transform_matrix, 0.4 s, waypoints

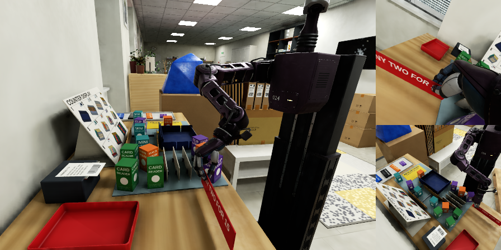R 517 84 80, 12 25 -96, 96 -28 5, 0, tips 13 33 104, 20 44 105, 5 45 104, -9 36 47, -18 35 43. Base. Camera 781 471 386, -43 -85 -30, -90 44 4
matrix: 0.256 0.959 0.125 0.517 0.927 -0.280 0.250 0.084 0.274 0.052 -0.960 0.080; gripper: 0.000; thumb: 0.013 0.033 0.104; index: 0.020 0.044 0.105; middle: 0.005 0.045 0.104; ring: -0.009 0.036 0.047; little: -0.018 0.035 0.043
base: 0.000 0.000 0.000

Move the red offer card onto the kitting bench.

matrix: 0.248 0.961 0.123 0.518 0.922 -0.273 0.273 0.083 0.296 0.046 -0.954 0.069; thumb: 0.014 0.042 0.100; index: 0.019 0.040 0.103; middle: 0.005 0.040 0.102; ring: -0.009 0.036 0.046; little: -0.018 0.034 0.044
